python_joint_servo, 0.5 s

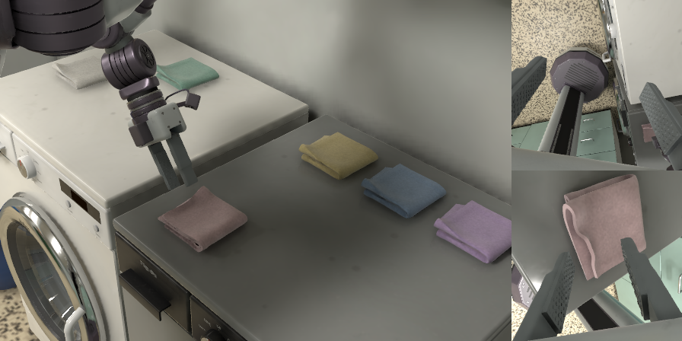R joints 90 24 -133 106 -77 7 33, 336 -295 59, -38 -41 -83, -57 -60 56, 50. L joints 124 18 -118 86 -76 33 170, 553 139 352, 0 0 -100, 27 -96 0, 104. Torso joints 838. Camera -601 -439 738, 82 1 -57, 3 -100 2
right.servo_j([1.565, 0.410, -2.324, 1.855, -1.343, 0.122, 0.578])
right.gripper.move(0.050)
left.servo_j([2.168, 0.308, -2.056, 1.495, -1.333, 0.581, 2.965])
left.gripper.move(0.104)
torso.move(0.838)

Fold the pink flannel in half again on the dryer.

right.servo_j([1.797, 0.890, -2.321, 2.175, -1.264, -0.098, 0.387])
right.gripper.move(0.073)
left.servo_j([2.167, 0.309, -2.055, 1.496, -1.333, 0.581, 2.966])
